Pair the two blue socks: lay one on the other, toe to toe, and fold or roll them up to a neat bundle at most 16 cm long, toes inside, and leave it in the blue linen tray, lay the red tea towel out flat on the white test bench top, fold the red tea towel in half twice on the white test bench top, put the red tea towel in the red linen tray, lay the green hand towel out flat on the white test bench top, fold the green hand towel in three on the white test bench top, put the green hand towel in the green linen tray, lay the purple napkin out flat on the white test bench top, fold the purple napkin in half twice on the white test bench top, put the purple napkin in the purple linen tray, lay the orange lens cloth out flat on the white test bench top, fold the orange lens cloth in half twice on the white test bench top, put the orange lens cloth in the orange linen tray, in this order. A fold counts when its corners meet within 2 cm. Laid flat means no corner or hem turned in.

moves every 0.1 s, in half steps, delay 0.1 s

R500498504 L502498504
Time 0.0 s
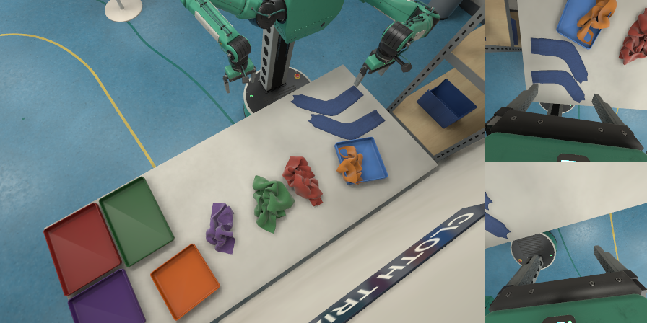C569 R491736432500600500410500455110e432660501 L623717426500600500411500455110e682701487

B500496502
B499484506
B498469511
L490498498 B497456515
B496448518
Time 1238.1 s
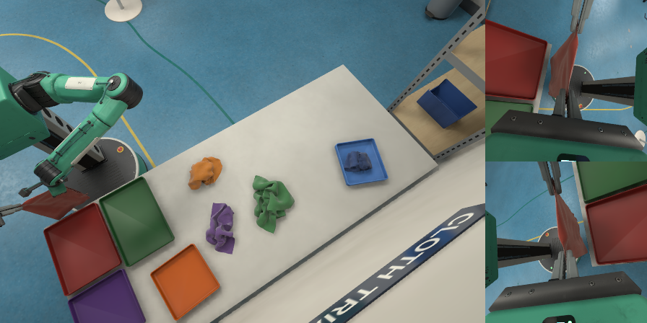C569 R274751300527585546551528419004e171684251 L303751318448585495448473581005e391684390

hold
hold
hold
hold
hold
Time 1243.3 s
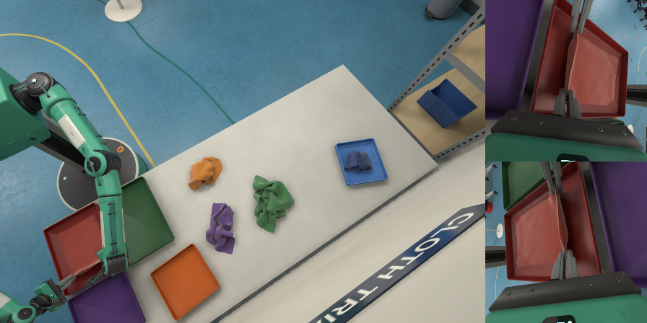C569 R315796233519579559548545424004e234726256 L345796251439579508453456576005e360726335

R500502500
hold
R498498504
R498496504500500500515 L500498504500500500514
R496496502500500500510 L500498504500500500509
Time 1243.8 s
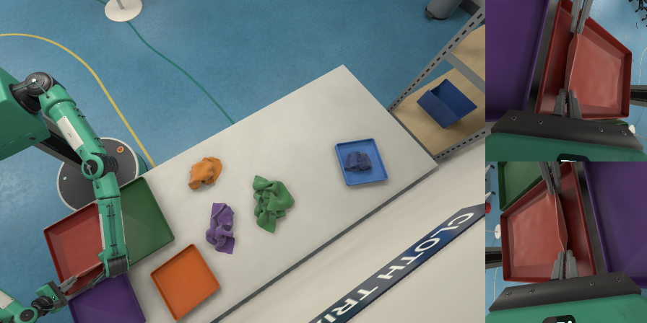C569 R316797232519579558547544424004e234726256 L345797250440579508452456576005e359726334

hold
R498498502
R498498502498500500510 L498496502498500500510
R498494502 L502494502498500498500
R496490498496500498508 L504490502496500496504
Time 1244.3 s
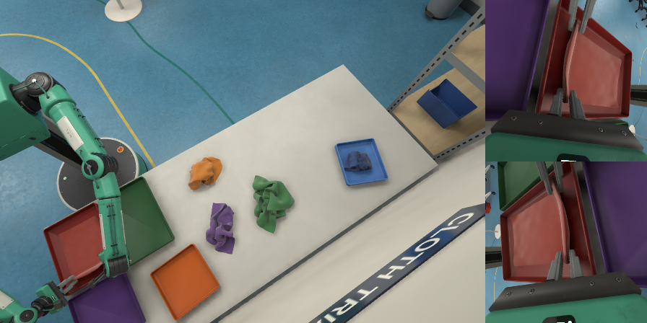C569 R315797231519580557547544424024e234726256 L346797250439579507452457577024e360726334

R494484494494500496500 L508484502494500496500
R494478490494500496504 L510478502494500496504
R494468484490500494500 L514468500490500494500
R494460484486500492500 L518458498486500492500
R494452490484500490500 L512452500484498490500
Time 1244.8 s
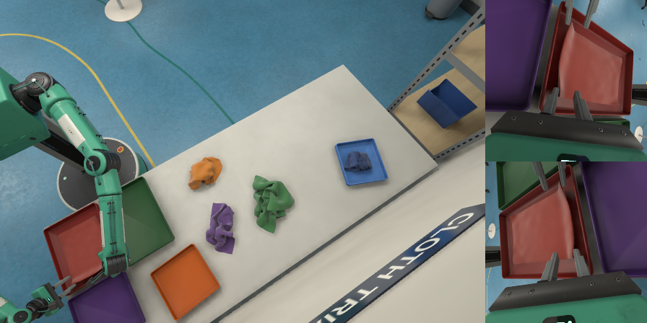C569 R315791228522582552549536421030e227720252 L349791250443582502451464579030e366720339

R496450502484500490500e462458484 L498452504484500490500
R498450508484500490500e464456486 L492452506484500490500
R496454512486500490505 L490454508486500490505
R490468522488498494500 L486466520490500490500
R482474530488498500500 L480474528494500490500e520464526
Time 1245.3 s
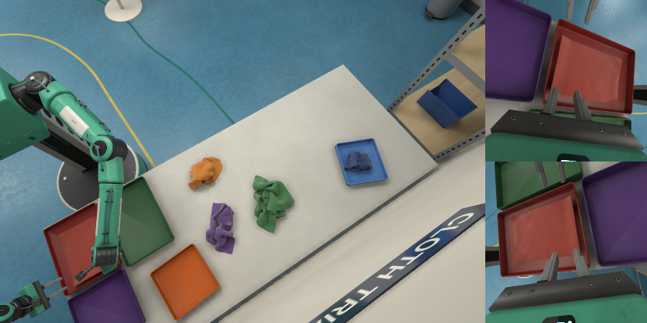C569 R314779229530587540552521417035e215708248 L348780251452587490448480583035e375709348

R476486540488500504500e470464496 L476484538498500490500e516464522
R474490542488500504500e472466496 L474488542500502488500
R472490542488498504500e476468498 L474492544500502488500
R472492542490498504505e480470500 L476494542500502488504
R472494542490498506500 L476494544500502488500
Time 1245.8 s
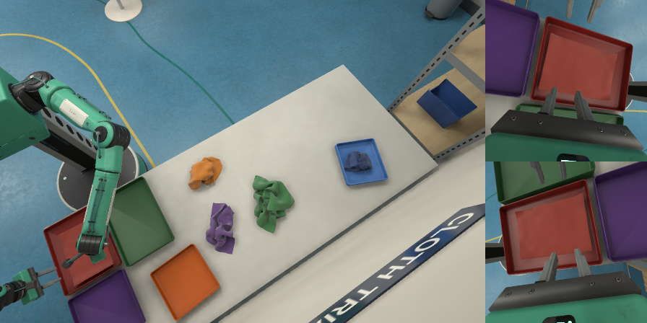C569 R308776239527592530552512416035e206698247 L342777261461591489447487584035e380699356

R472492540490500506500 L476490544500500488507
R472492540488500506500 L472492544500500488500
R472490542488498504505 L472492544500502488500
R472492542490498504500e492468506 L474490542500502488500e498466510
R472492540490498506500 L474492544500502488505e496464508
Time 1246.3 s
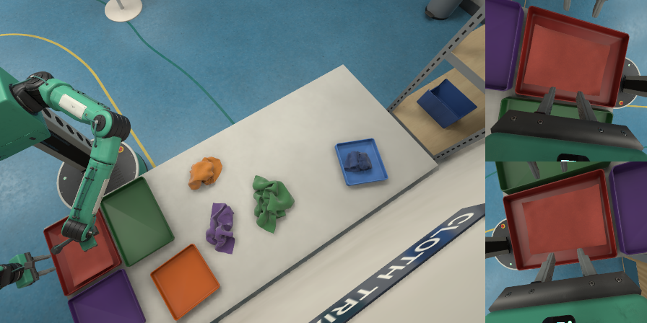C569 R300775250522595521553506415045e200689248 L335775272471595489446494584042e381690361

R472492542488498506500 L472492542500502488500
R474492542488498504503 L474494542500500488500
R478494534492500504500 L480494534500500490500
R484496524494500504500 L486496524500500492500
R492498514 L492496512
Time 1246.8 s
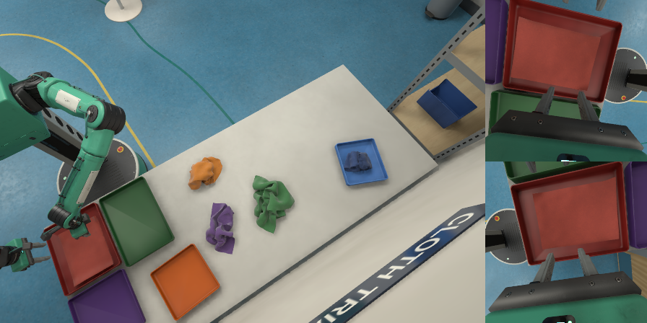C569 R294773259519597512553501415048e199682250 L330774281481597488446499584047e380683363

L496498506
hold
hold
R498498502
hold
L498498500
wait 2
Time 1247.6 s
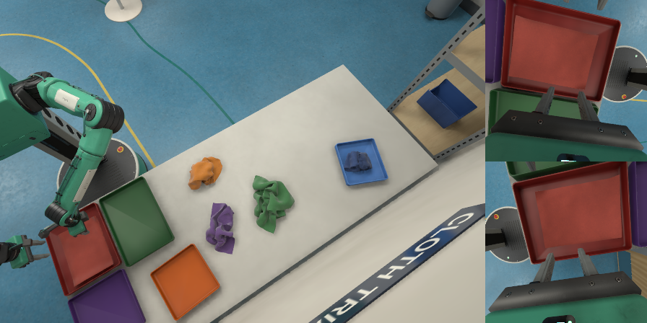C569 R293773261517598511553500415048e199681250 L329773283483598489446500584047e380682363

L498498502
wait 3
B500504500
B500510500
B500516500
B501521500
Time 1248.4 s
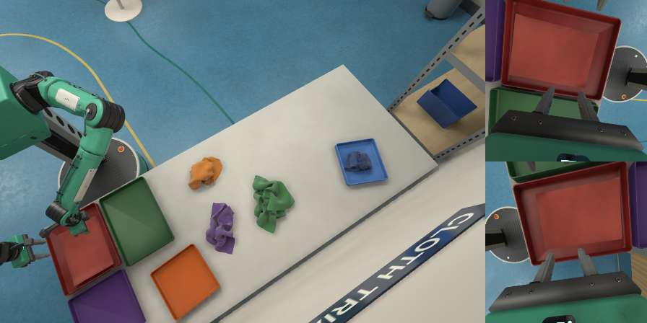C569 R295773262518598511553500415048e200681251 L330773284483598489446500584047e382682364

B501526500
B500531500
B500536500
B501540500
B501545500
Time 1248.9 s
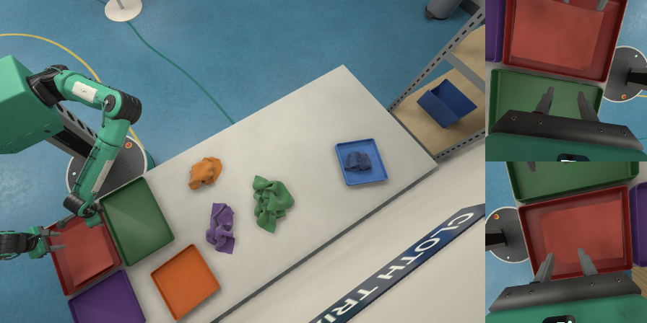C569 R309773270518598511553500415048e213681259 L344773292483598489446500584047e394682372

B501549500
B501553500
B501557500
B501561500
B501564501
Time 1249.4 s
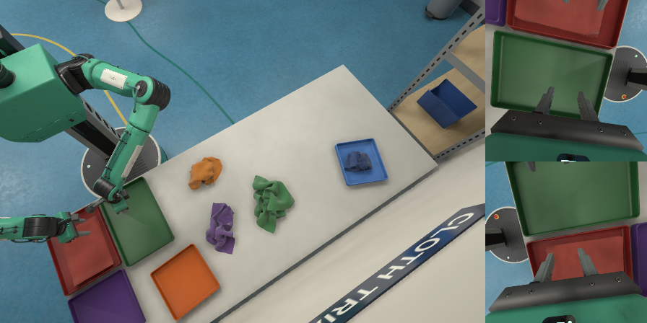C569 R336773286518598511553500415048e242681276 L371773308483598489446500584047e423682389

B501566501
B501569500
B501570500
B501572500
B501574500
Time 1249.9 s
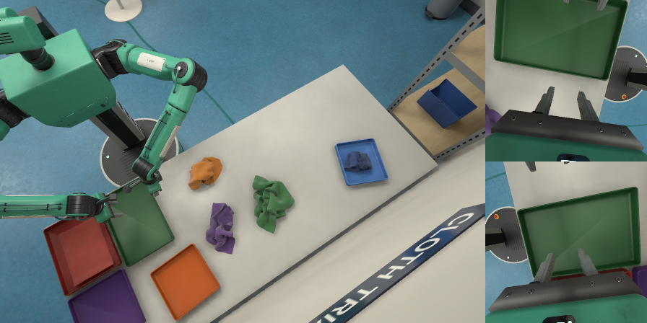C569 R368773305517598511553500415048e274681295 L403773328483598489446500584047e455682408

B501575500
B501576501
B501576501
B502575500
B502575500
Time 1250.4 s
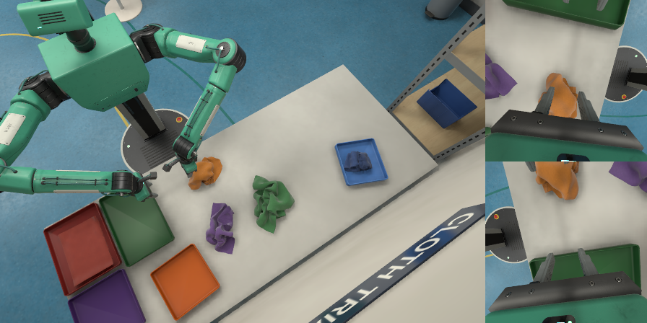C569 R400773325517598511553500415048e302681312 L435773347482598489446500584047e483682425

B501574500
B501572500
B501571500
B501570500
B501567500
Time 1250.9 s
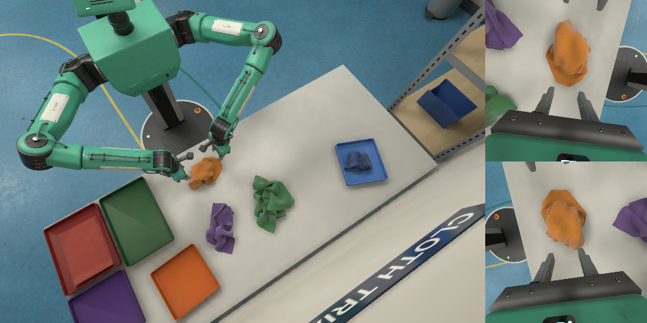C569 R433773345517598511553500415048e335681332 L468773367483598489446500584047e516682446

B501564500
B501560501
B501557500
B501554500
B501550500
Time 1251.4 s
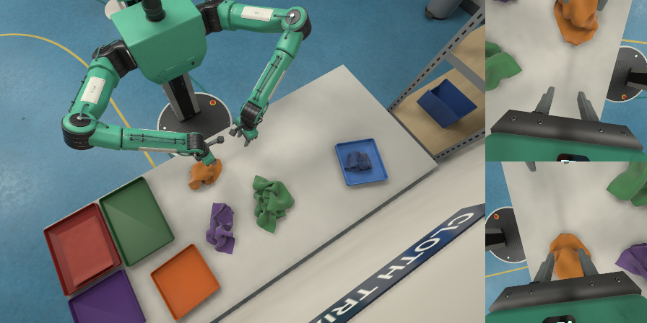C569 R464773363517598511553500415048e369681352 L499773385482598489446500584047e550682466

B501545500
B501541500
B500537500
B500532500
B500527500
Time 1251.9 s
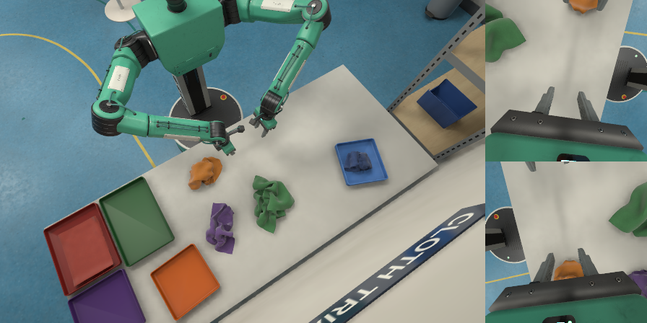C569 R482773374517598511553500415048e388681364 L517773396482598489446500584047e568682477

B501521500
B501516500
B500511500
B500506500
hold
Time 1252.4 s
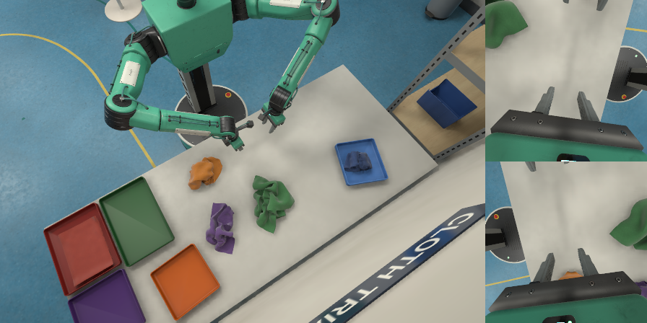C569 R489773378517598511553500415048e394681367 L524773400482598489446500584047e575682481

hold
hold
hold
hold
R508504488498500502496 L500500514498500502500
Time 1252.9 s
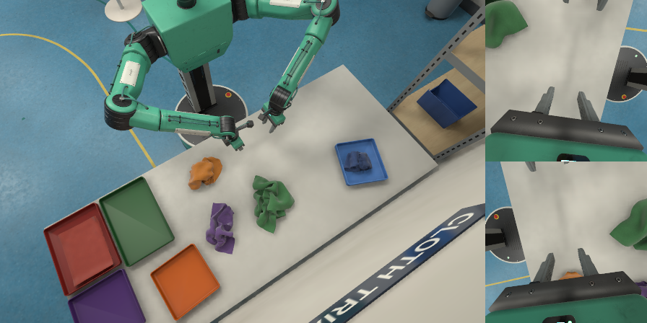C569 R489773378517598511553500415048e394681367 L524773400483598489446500584047e575682481

R518510472496500504487 L500502526494500502500
R530516458496500508500 L500504540490502504500
R538520448494500510491e560524502 L498504550488502506500
R542524440494500510500e568526506 L500506556486502506500
R544524438492500510490e568530508 L500506556486502506503
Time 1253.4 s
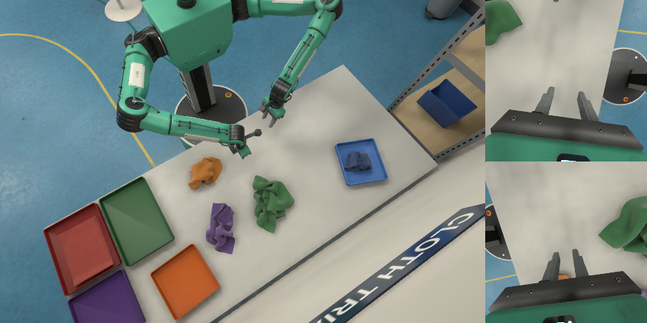C569 R497778366510599508554501416026e406686368 L524775411479596480447506585047e581683493

R542524438492500510500e568536508 L498506556488502506500e530526564
R542522438492500508493e570536512 L498506556488502508496e532540570
R542522438492502508500 L498508556488502508500e528538572
R542522438492502508500 L500506554486500506500
R540528440494500506500 L498504554486500506500
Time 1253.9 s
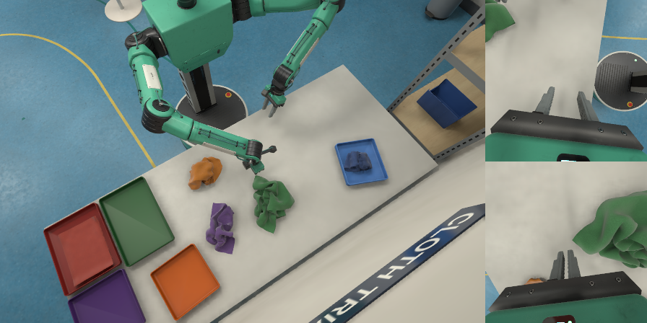C569 R508784351502600502553501415008e420693370 L524777424473591470448512584046e588689508

R538534444 L496504552488502506500e516536572
R530530456 L496504544490502504500e514540562
R520522468 L498504532494502504503e508534546
R508510484 Le504518522
L496500504500500500496
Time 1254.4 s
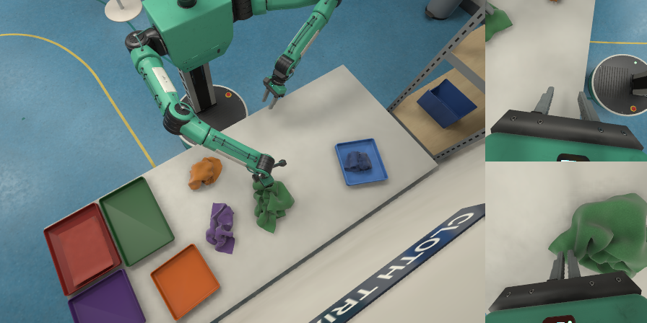C569 R516792339500600501553501415008e435706375 L524778435468587462448517584049e591697526

R498496498
hold
hold
hold
hold
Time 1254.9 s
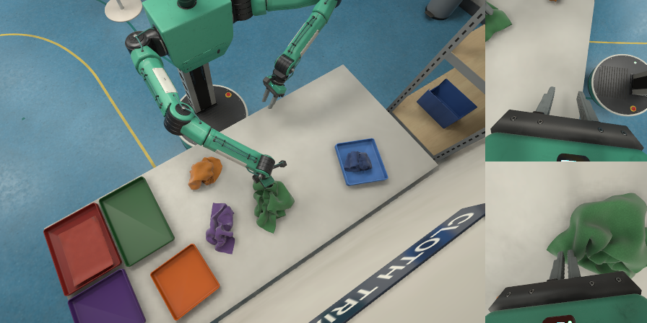C569 R517792338500600500553500415008e435707375 L524778435469587462448517584045e591698527

hold
R494506504
R490514508
R486524514
R484528516
R484528514
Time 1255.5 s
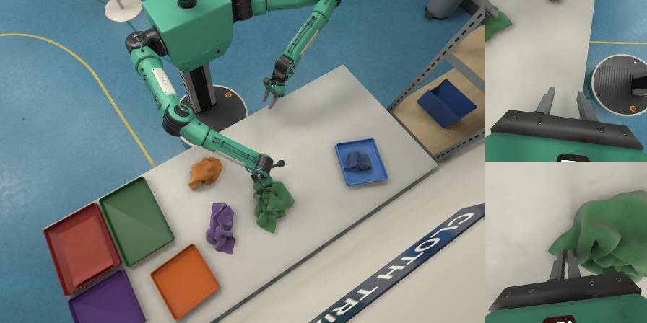C569 R515797341500600500553500415008e433708374 L524778435469587462448517584045e591698527

R488520510e504508500
hold
R498500502500500500497 L498498502
hold
R496498502500500500508
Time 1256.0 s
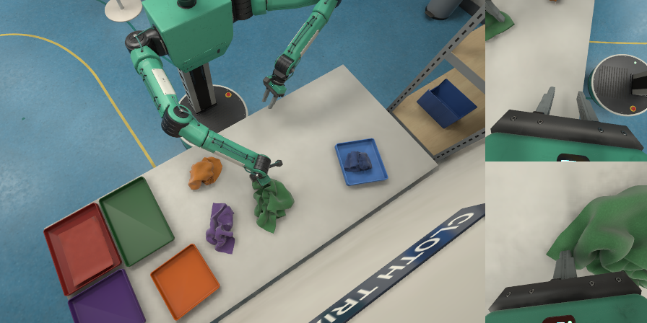C569 R514800342500600500553500415000e433709374 L524778435469587462448517584045e591698527

hold
hold
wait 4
R498500500
R498502500
R498504502
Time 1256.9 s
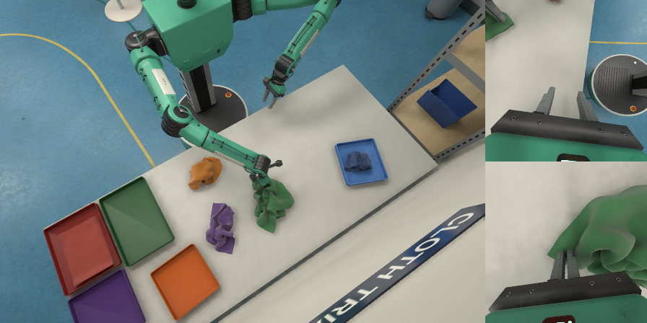C569 R514800342500600500553500415006e433709374 L524778435469587462448517584045e591698527

hold
R496502502
R496502500
R496504500
hold
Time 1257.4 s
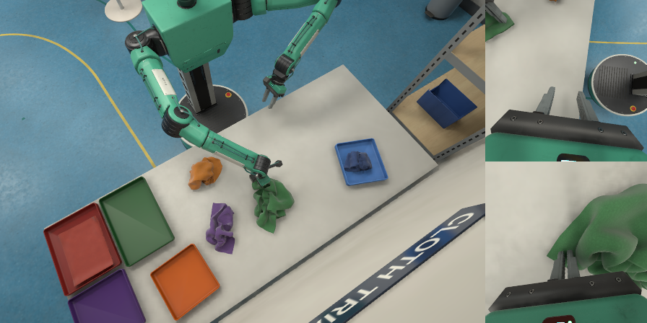C569 R513801342500600500553500415006e433710374 L524778435469587462448517584045e591698527

hold
hold
R496500506
R494502518500504500500
R492502532500506500500
R490498544500508500500
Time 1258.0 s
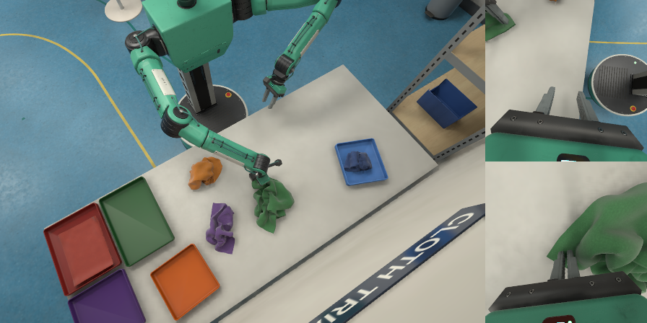C569 R513802345500600500551500414006e432708373 L524778435469587462448517584045e591698527

R488498552500510500500
R486500554500512500500
R486502554500510500500
R488502554502510500500
R488502554502510500500
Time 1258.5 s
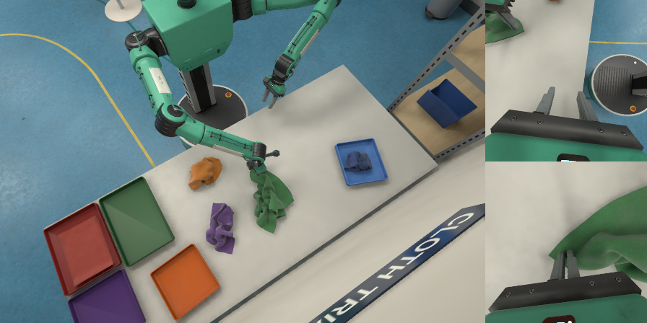C569 R510802358500600499544499410006e429704372 L524778435469587462448517584045e591698527

R488502556500510500500
R486502556500510500500
R486502556502512500500
R486502554502512500500
R486502554500510500500
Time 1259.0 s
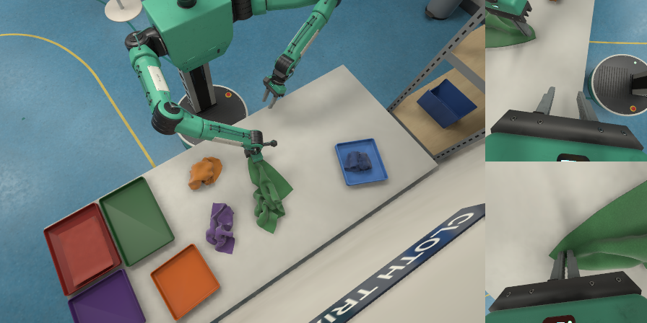C569 R507802373500600500533500406006e427699372 L524778435469587462448517584045e591698527

R486502554500510500500
R486502556502510500500
R486502554502510500500
R486502554502508500500
R484502554500506502500
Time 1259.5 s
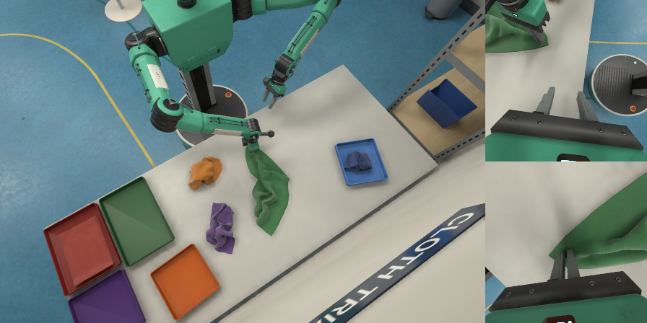C569 R504802387501600500525500403006e428695373 L524778435469587462448517584045e591698527

R484502556
R484502556502502500500
R484502554502502500500
R482502554500502500500
R482502554500502500500
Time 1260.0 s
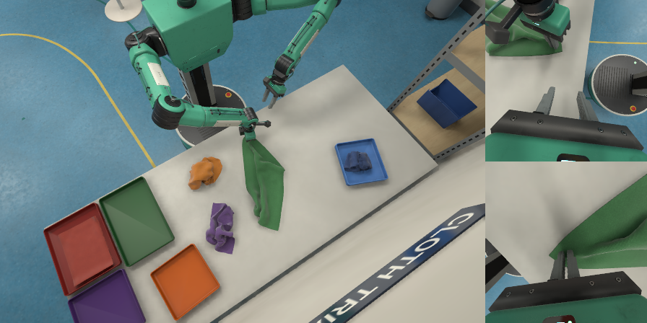C569 R501802400500600500522500403006e429693374 L524778435469587462448517584045e591698527

R482502554502504500500
R484502554
R484502554500502500500
R482502556500502500500
R482502556
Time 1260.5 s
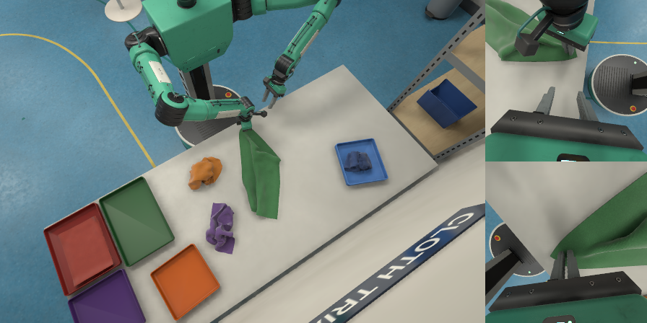C569 R496802415500600500519499402006e433691376 L524778435469587462448517584045e591698527

R484502554502502500500
R486502548
R488502538500502500500
R490502524
R494502512
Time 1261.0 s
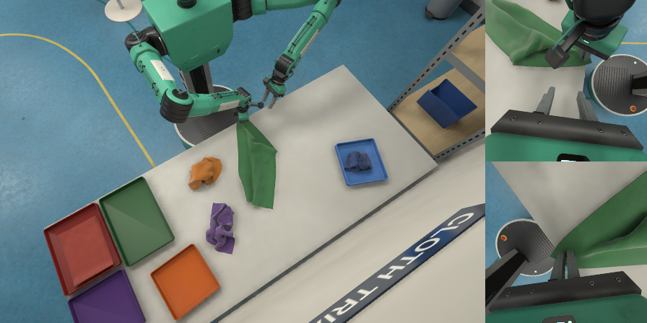C569 R493802426500600500518500402006e437690378 L524778435469587462448517584045e591698527

hold
hold
hold
R500484498 L504500508
R502466496 L510500514
R508450486e484472498 L518500524
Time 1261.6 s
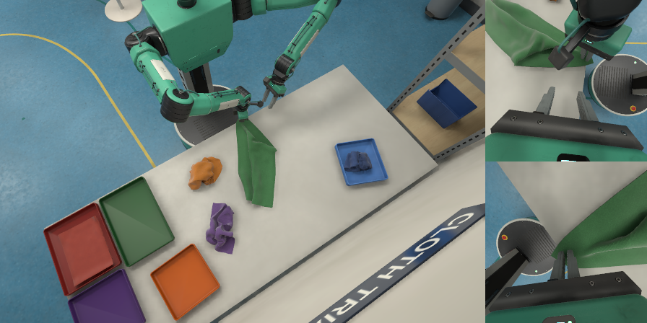C569 R493801426500600500518500402006e437690379 L525778436469587462448517584045e591698528

R514446476500496500505e480470496 L524502530
R524454456500494500500e478484492 L528502532
R532468440502492500505e480500490 L528502530
R534476432500490500500 L528502530e496524556
R536476430500490500504 L528502532e494532558
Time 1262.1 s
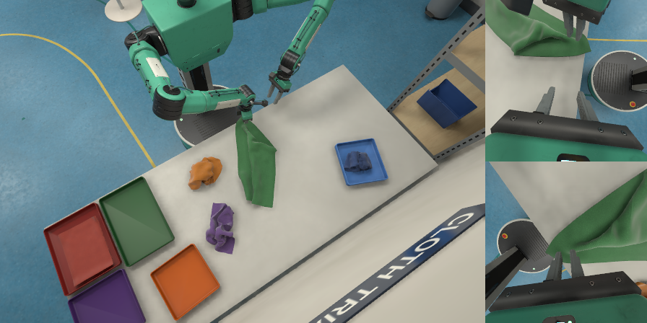C569 R499790418500600500522500402016e431684377 L532779443468587462448517583045e591701541

R536476434500490500500 L528502534
R536478436500490500504 L528502532
R534480434500492500500 L528502530
R534478432500492500504 L528502530
R534476432498490498500e508512502 L528502530
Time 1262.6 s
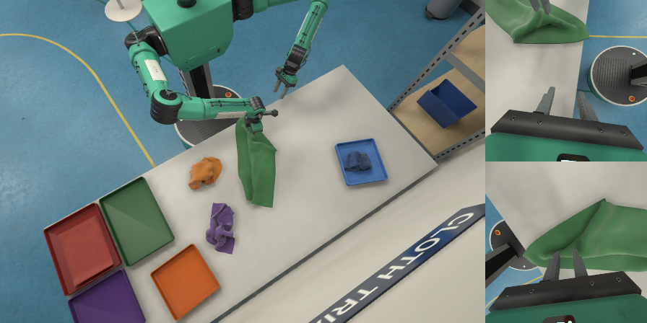C569 R510783397499600501531501405028e429688375 L541780452468587462448517584045e588707558

R534476438498490498500e512510504 L526502530
R530478450500492500500e514510504 L522500526
R520486464500496500500 L516498518
R508494480 L506500508500500500500
R500496492498498498505
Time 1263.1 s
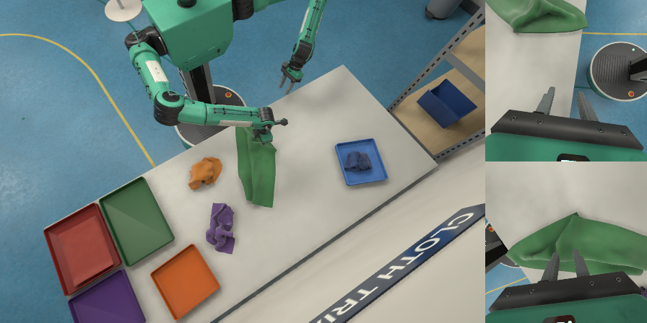C569 R518779384499600501537501407028e431690375 L547781458468587462448517584045e585709567

hold
R498498502500500500497
hold
hold
hold
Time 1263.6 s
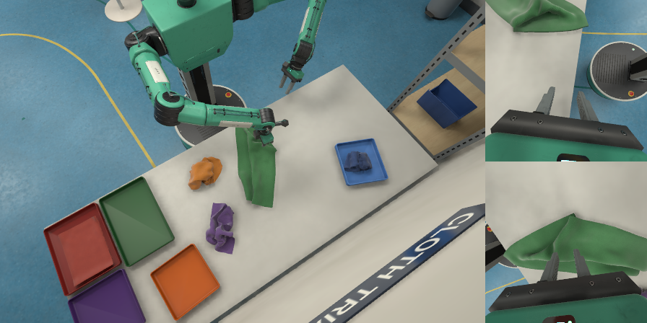C569 R518779384500600501538501407030e431690375 L547781458468587462448517584045e585709567

R488496496500500498500 L482502500
R480492490500500496500 L466506498
R470488484502500494500 L446512496498500498500
R462486482504500494503 L434516496
R460486480504500494500 L428516496
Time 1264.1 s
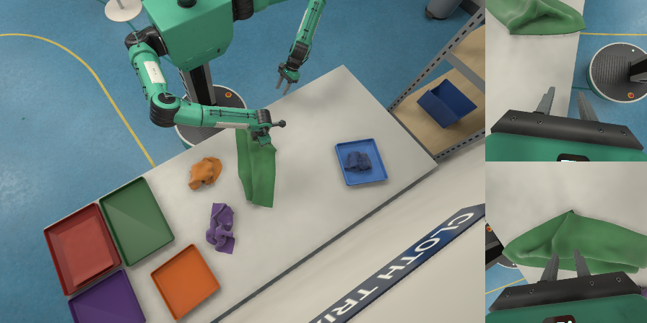C569 R513777381502600502538501407030e423689372 L539783458469587462448518583045e587709561

R460486480502500492500e452492486 L428516494498500500500e518494442
R460486480502500492500e450490486 L428518494
R460484480504500492500e448496486 L428518494498500498500
R460484480504500494500 L428518494498500498500
R458486480502500494503 L428518492498500498503
